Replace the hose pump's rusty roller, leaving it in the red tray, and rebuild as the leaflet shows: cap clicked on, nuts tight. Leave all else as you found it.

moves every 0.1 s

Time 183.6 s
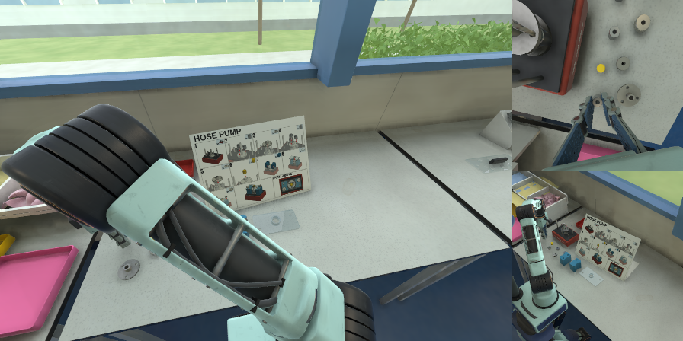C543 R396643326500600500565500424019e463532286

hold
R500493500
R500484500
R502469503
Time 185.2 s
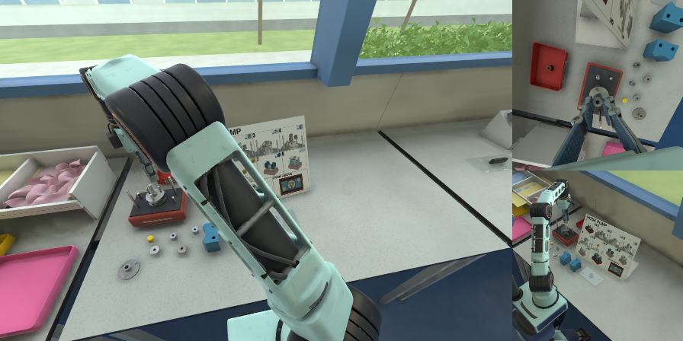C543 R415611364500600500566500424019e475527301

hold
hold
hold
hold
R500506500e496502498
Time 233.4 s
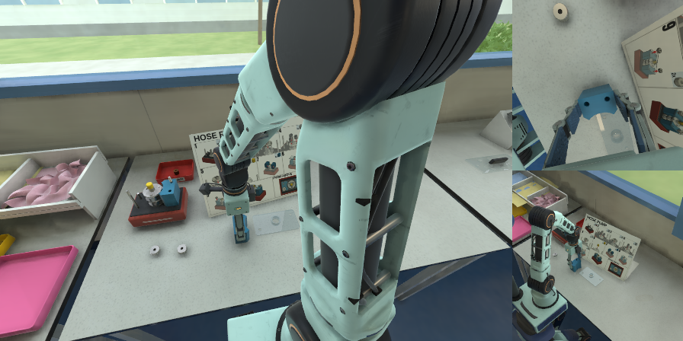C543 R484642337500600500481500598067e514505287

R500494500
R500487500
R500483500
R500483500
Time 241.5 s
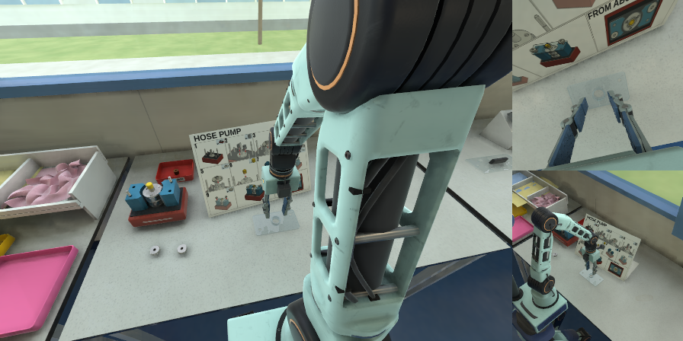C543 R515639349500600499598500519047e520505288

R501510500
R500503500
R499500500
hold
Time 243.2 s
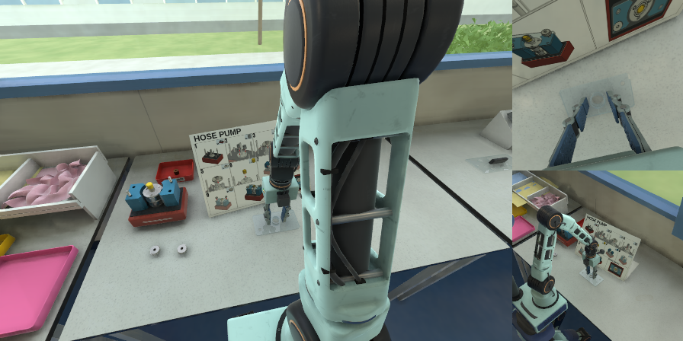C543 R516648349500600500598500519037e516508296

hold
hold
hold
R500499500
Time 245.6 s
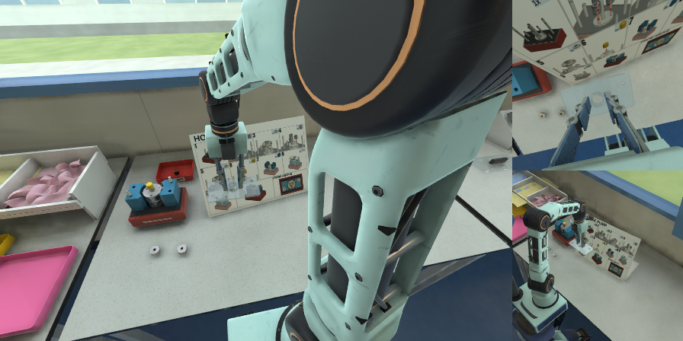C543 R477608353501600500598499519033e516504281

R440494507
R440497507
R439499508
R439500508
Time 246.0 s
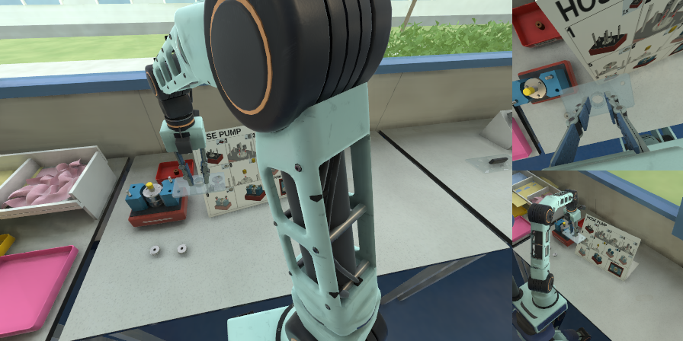C543 R451607356501600499598499519033e504508290

R439500507
R438500507501501501500e463521517
R440500507e462524515
R442501507
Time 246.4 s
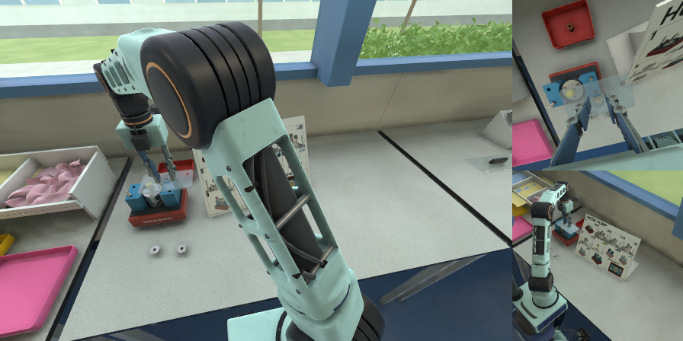C543 R425607359501600500598499518033e488517298

R446502507
R462505505
R479507503
R491504501
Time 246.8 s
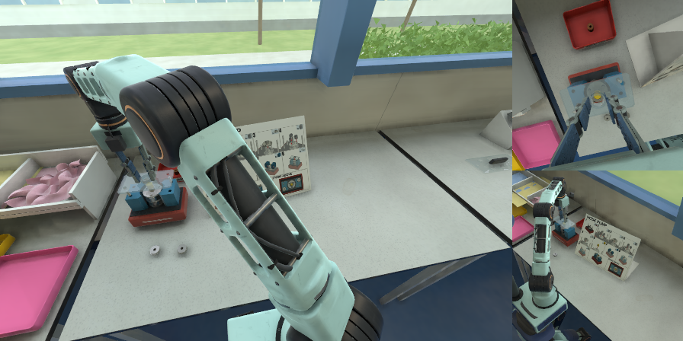C543 R410609361501600500598499518033e477528304

hold
hold
R501500501
hold
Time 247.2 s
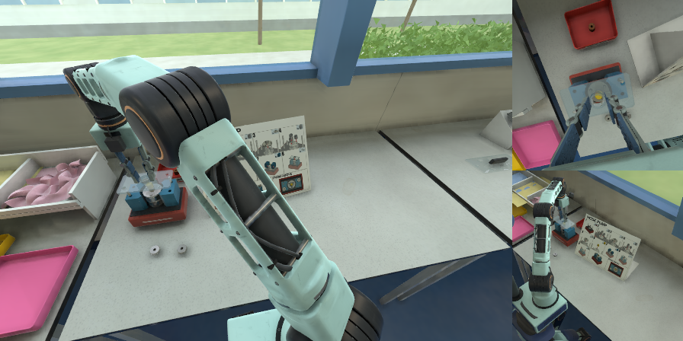C543 R410609361500600500598500518033e476528304

hold
R502503500500499500500
R503506501
R502509501
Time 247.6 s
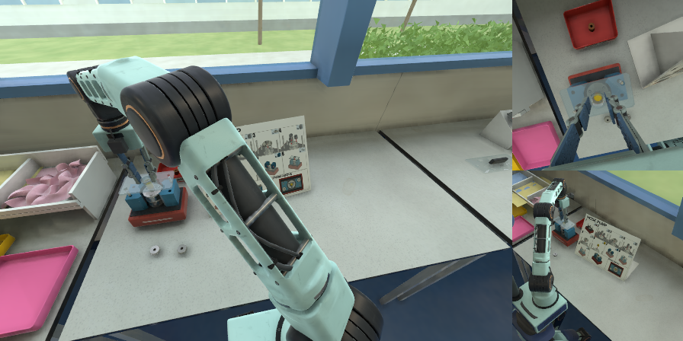C543 R411611361500600500598500519033e477528304

R501511500
R500515500
R500515500
R500511500
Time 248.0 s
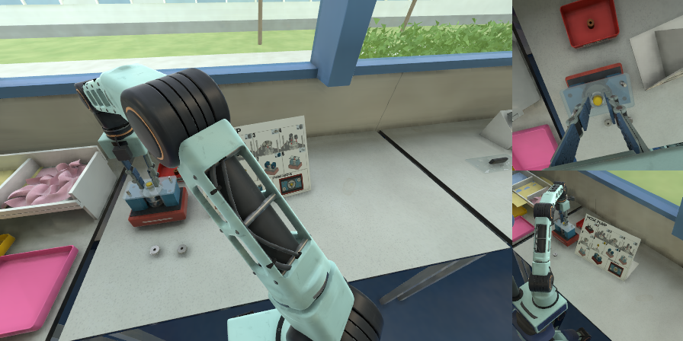C543 R411617361500600500598500519033e476529305

R500506500
hold
hold
R500501501500500500515
hold
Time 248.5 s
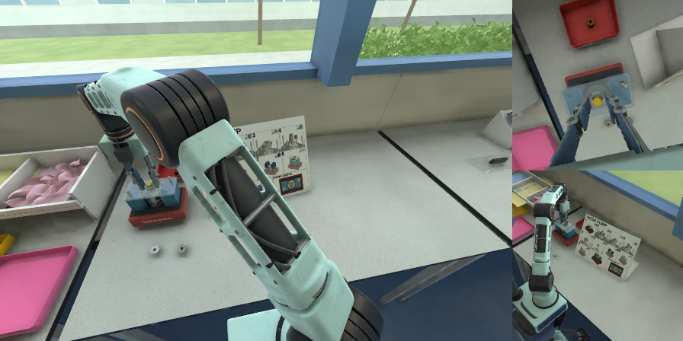C543 R411618361500600500598500519034e476529305

hold
hold
hold
hold
R500495499
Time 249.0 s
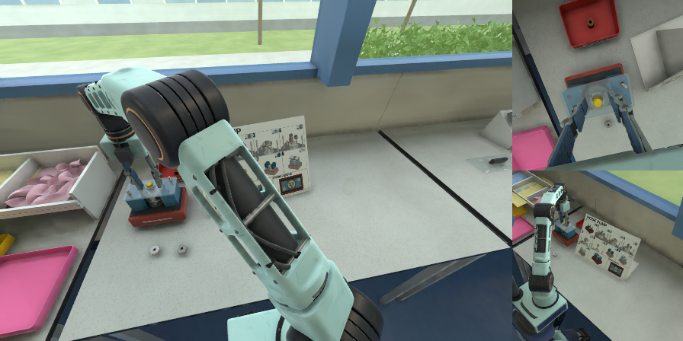C543 R411618362500600500598500519048e476529305

R500488499
R501482494500500500493
R503481485
R505484470
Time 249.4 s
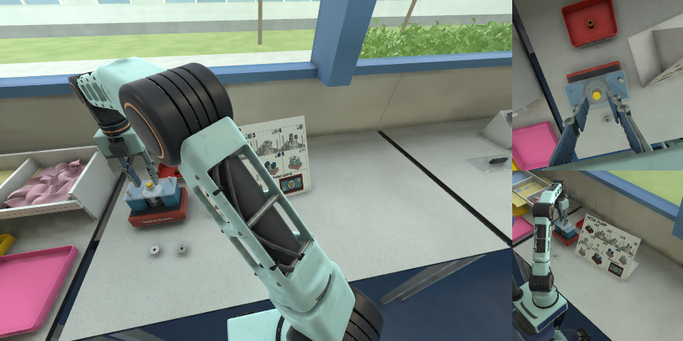C543 R411611358500600500598500519041e478526302

R508492454
R509504444
R510515443
R509528449
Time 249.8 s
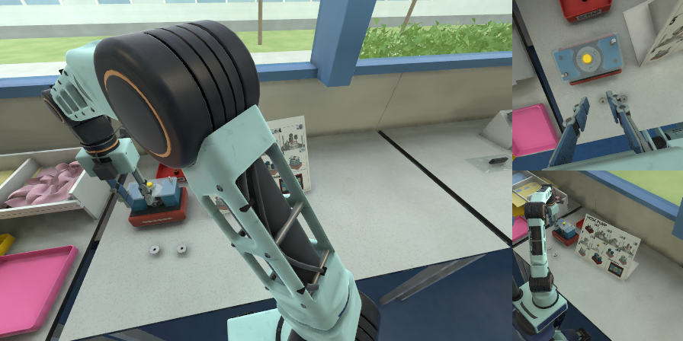C543 R415612336500600500598500519041e486516290

R507540459
R505549470499501500500
R503552482
R502548490
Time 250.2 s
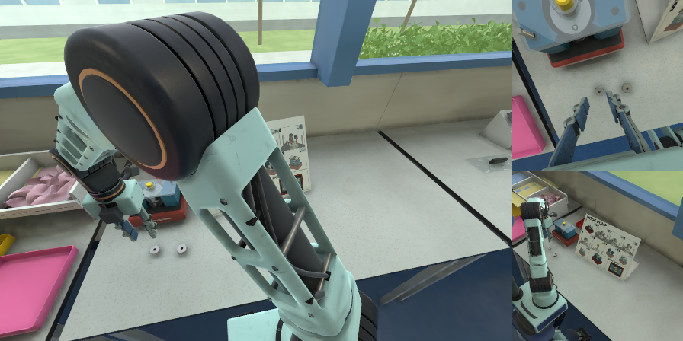C543 R418632322500600500598500518041e484516287

R501534496
R500517499
R500506500
hold
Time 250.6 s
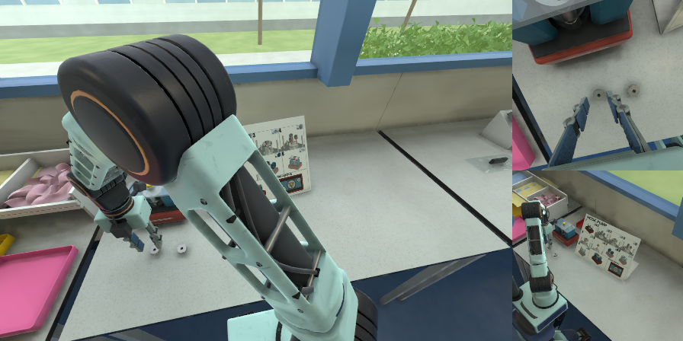C543 R418642321500600500598500518041e480518288

hold
hold
hold
R501507501
R502514501
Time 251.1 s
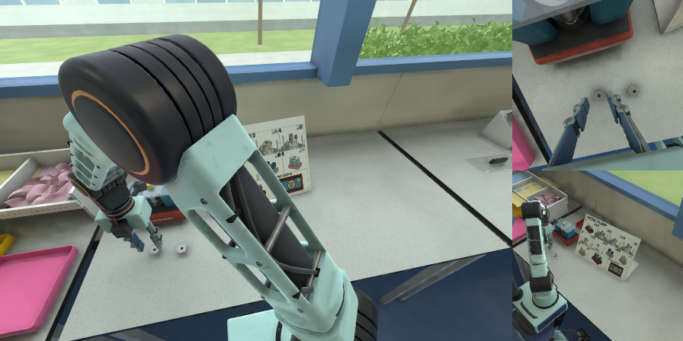C543 R418643321500600500598500518041e480519289

R502516500
R501514499
R500510500
R500505500
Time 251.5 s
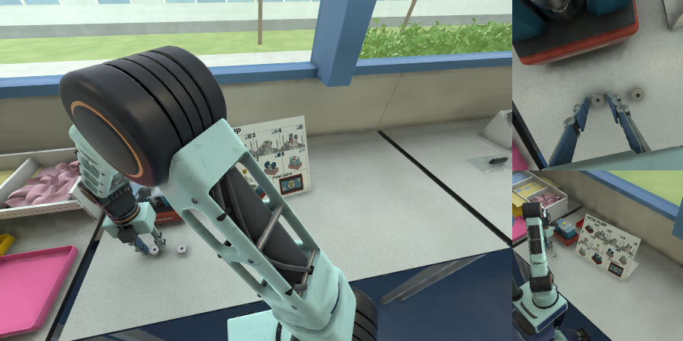C543 R419649321500600500598500518041e477521290

hold
R500500500
R500500500501500500474
hold
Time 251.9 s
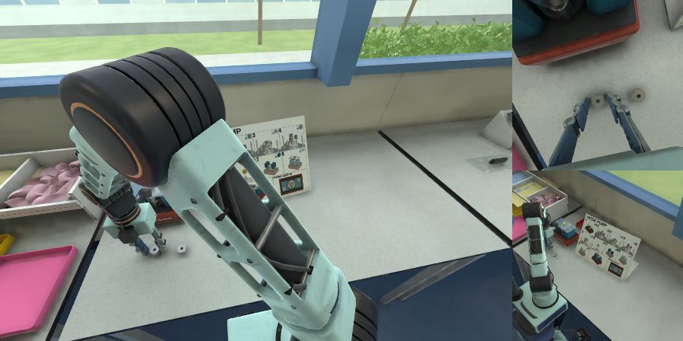C543 R419649321500600500598500518041e477521290

R500500500500500500500
hold
hold
hold
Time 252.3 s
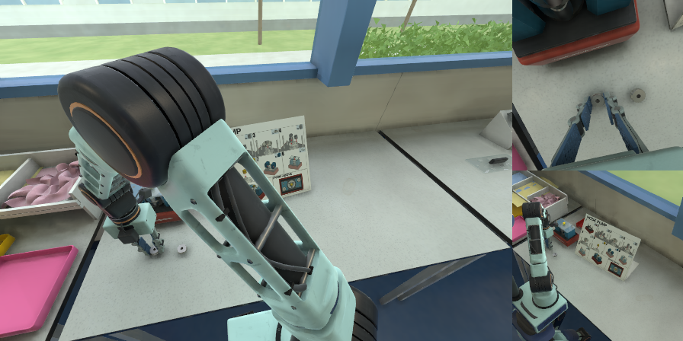C543 R419649321500600500598500518028e477521290

R500499500
R500493500
R500487500
R500483500
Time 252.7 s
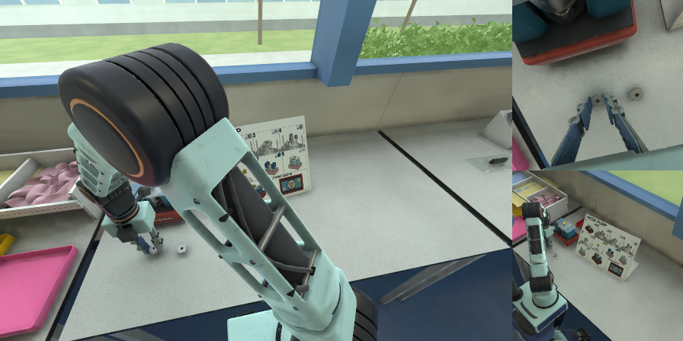C543 R419646321500600500598500518027e479520289

R500484500
R500490500
hold
hold
hold
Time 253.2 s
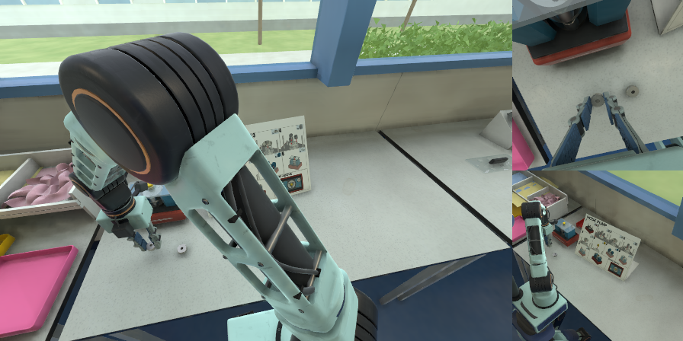C543 R419642321500600500598500518027e481518288

hold
R500493500
R500484501500498500500
R500469504500493500500
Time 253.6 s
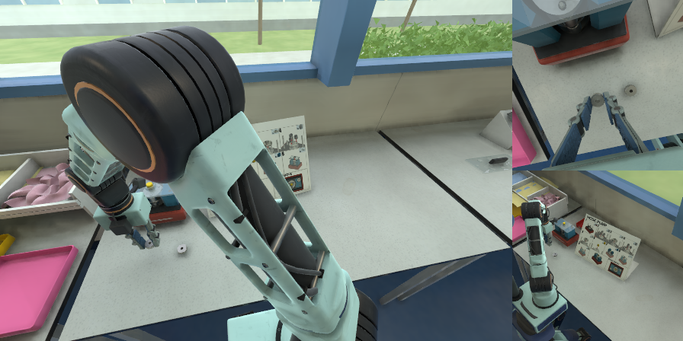C543 R419638322500600500598500521027e482517288

R501458508500485500500
R503452516500471499500
R504455523500459499500
R504463528499452499500
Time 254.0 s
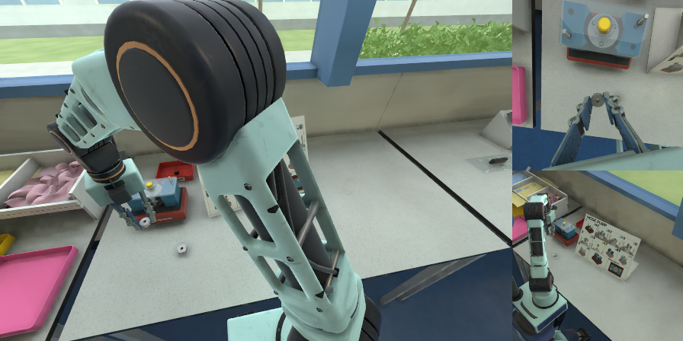C543 R420618329500600500577500564027e490513288

R504474529499449499500
R504481531500446500500
R505486531500446500500
R505490530500447500500
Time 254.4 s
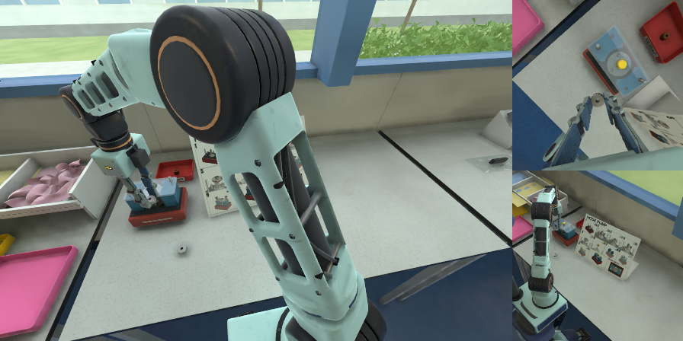C543 R422610343500600500509500600027e493514296

R504493530500446500500
R504496530501446500500
R504497530501446500500
R504499530500446500500e500510520
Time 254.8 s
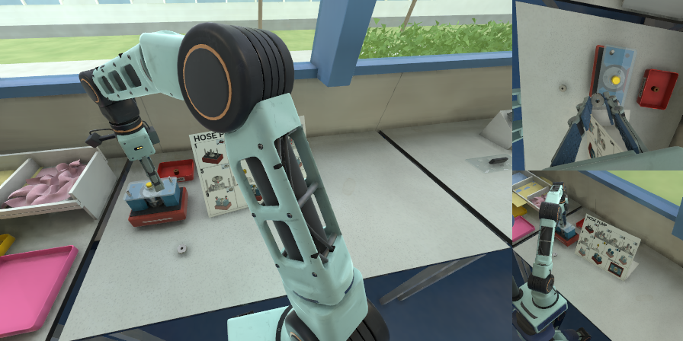C543 R423608356500600500435500576027e494518305

R504500530500446500500
R503502528500449500500
R504504525500454500500
R502506518501467500500
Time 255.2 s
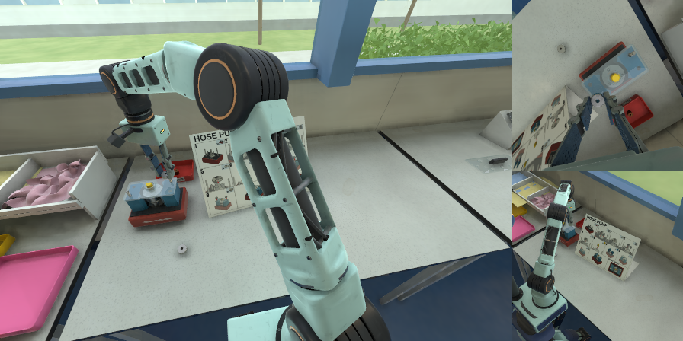C543 R425610367500600499401500514027e494524314

R501506511501480500500
R501503505500491500500
R501501502500497500500
hold
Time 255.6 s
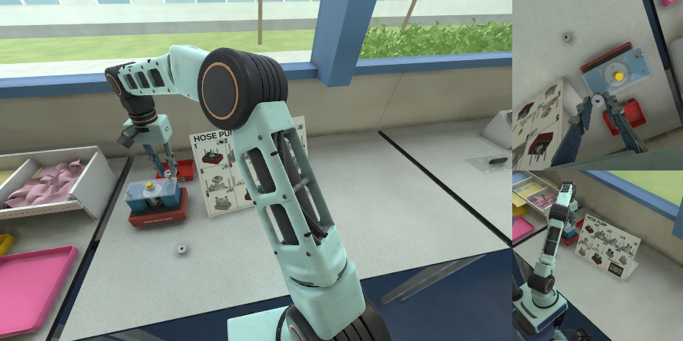C543 R425611369500600500400500501027e495526317

hold
hold
R499502498
R497505497
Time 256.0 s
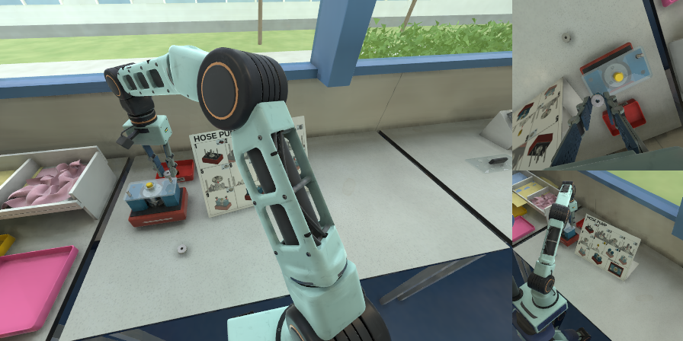C543 R425612369500600500400500501027e494526317

R497507498
R499508500
R499510500
R499512500
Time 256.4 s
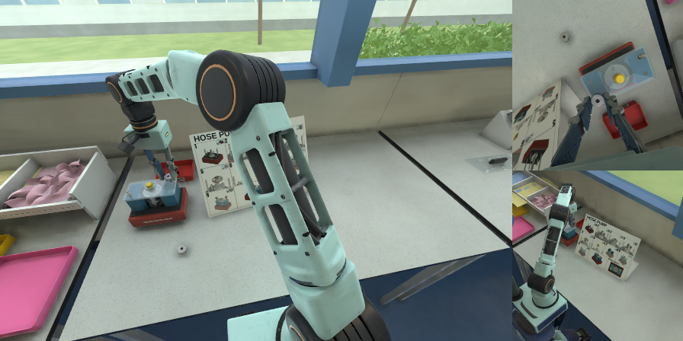C543 R424615368500600500400500501027e494526317

R499507499
R499504499
hold
hold
R498503499500510500500
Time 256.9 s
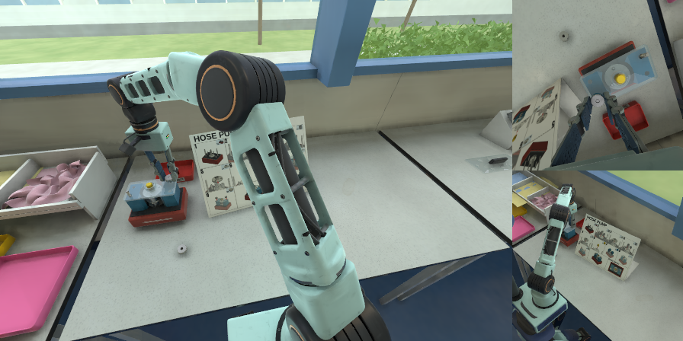C543 R424616369500600500400500502027e494527318

R498503499500521500500
R498503499500537501500
R498503500500549501500
R498502499500556501500
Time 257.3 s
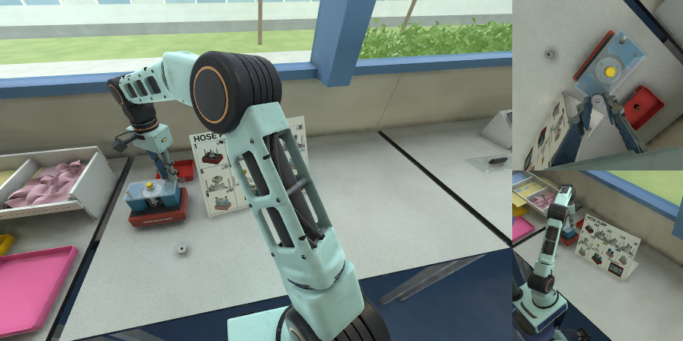C543 R424616369500600500413500549027e492526315

R498502499500558501500
R498502499500558501500
R499502500500558501500
R499501500501558500500
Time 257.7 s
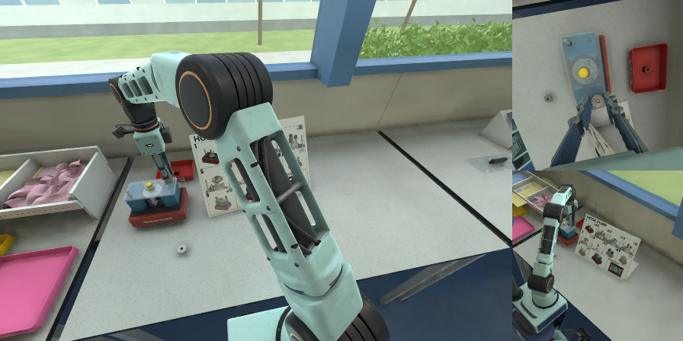C543 R425616369500600500480500598027e489525312

R499501500501558500500
R499501500501557500500
R499501500501558501500
R499500500501558501500
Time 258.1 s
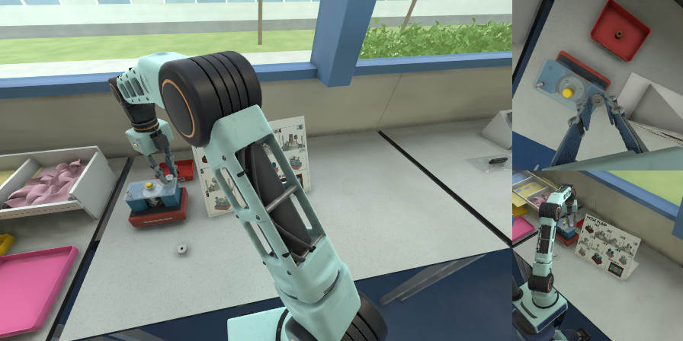C543 R425616369500600500562500579027e485525308

R499500500500558500500
R499500500500558500500
R499500500501556500500
R499500500501557500500
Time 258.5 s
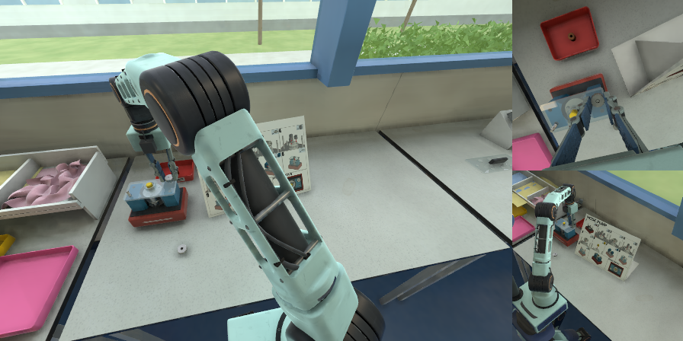C543 R425616369500600500600500505027e482525305

R499499500500558500500
R499499500500557501500e489502489
R499499500501558500500
R499499500501557500500
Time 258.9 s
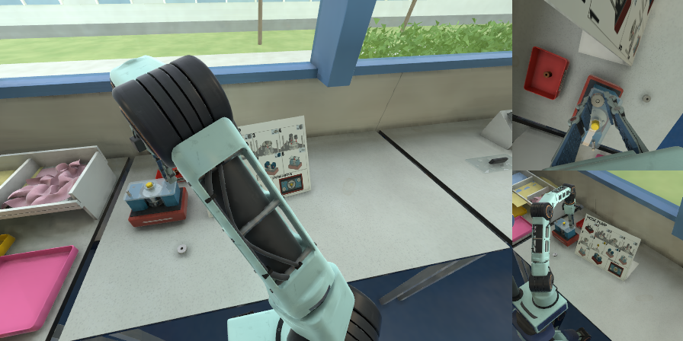C543 R425616369500600500568499426027e477526301

R499498500501556501500
R499498500500556501500
R499498500500553500500
R499498500501543500500
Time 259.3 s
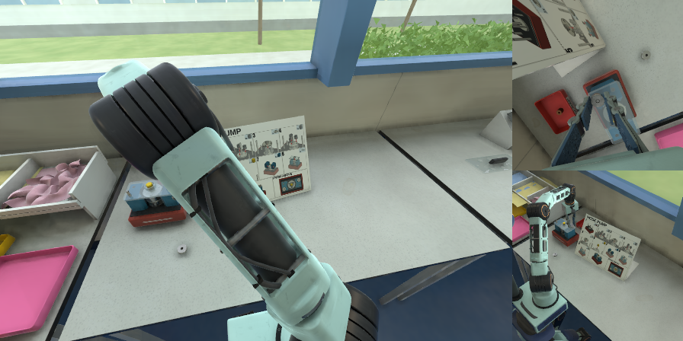C543 R425616369500600499491499400027e473527298

R499498500501528500500
R499498500501515501500
hold
hold
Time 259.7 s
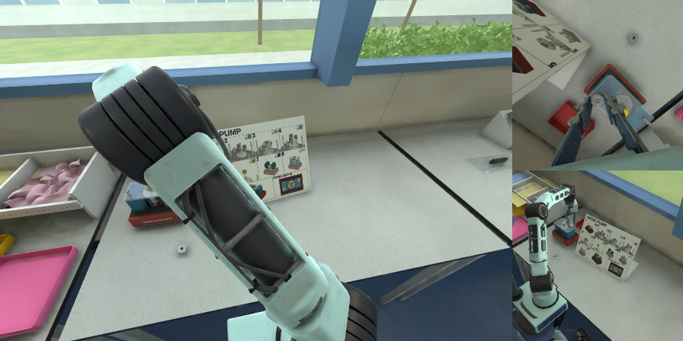C543 R425616369500600500465500406027e472527297

R499498500500499500514
R499498500500499500509
hold
hold
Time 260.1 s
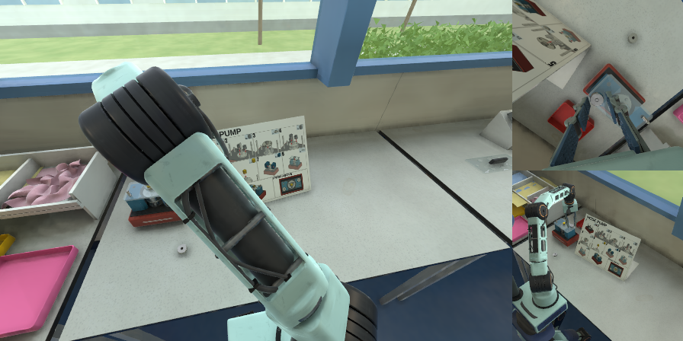C543 R425616369500600500465500406037e472528297

R500500500500498500500
R500500500500491500500
R501500501500480500500
R501500501500464500500
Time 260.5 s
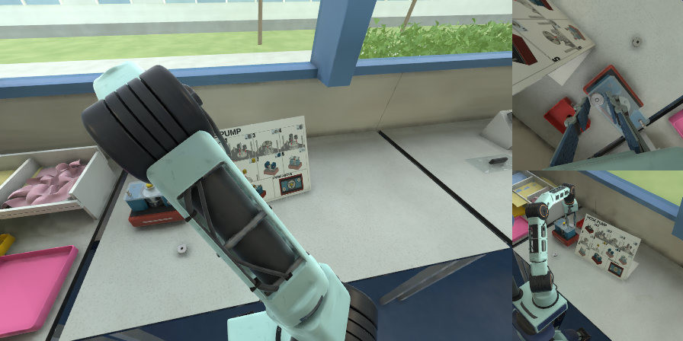C543 R425616369500600500480500402037e473527298

R500500500500451500500
R500500500500445500500
R500500500500442500500
R500500500500443500500
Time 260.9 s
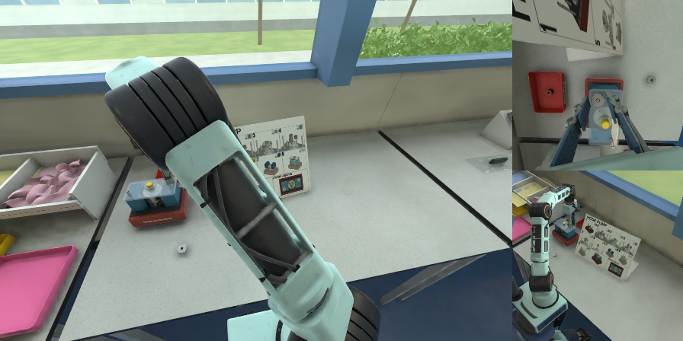C543 R425616369500600500555500417037e477526301

R500500500500443500500
R500500500500442500500
R500500500500443500500
R500500500500442500500
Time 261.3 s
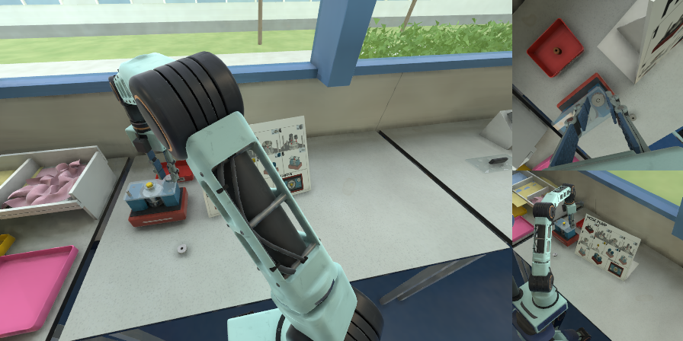C543 R425616369500600500599500488037e481525304

R500500500500443500500
R500501500500442500500
R500501500500443499500
R500500501500444499500
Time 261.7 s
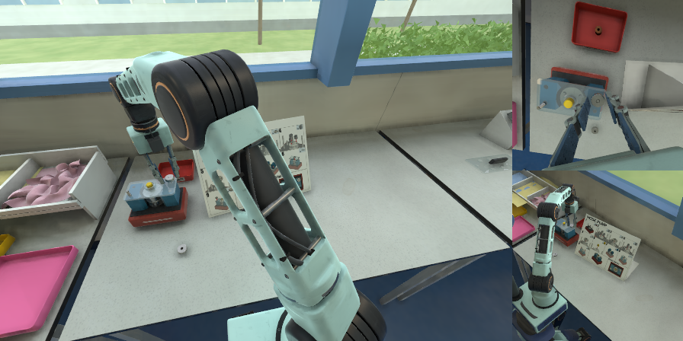C543 R425616369500600500574500568037e485525308

R500500501500443500500
R501500500499442500500
R500500500499443500500
R500500500500443500500
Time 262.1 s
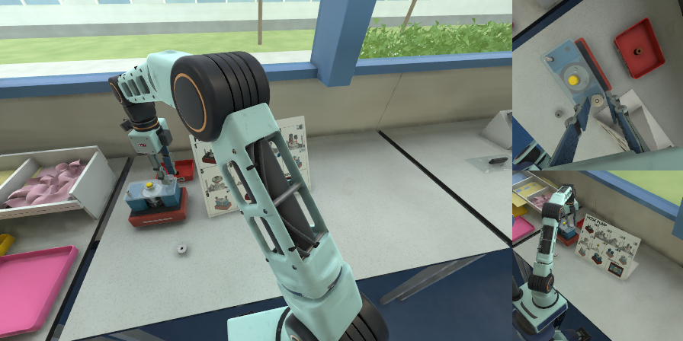C543 R425616369500600500498500600037e488525312

R500501500500442500500e506501505
R500500500500443499500
R500500500500443499500
R500500500500442500500
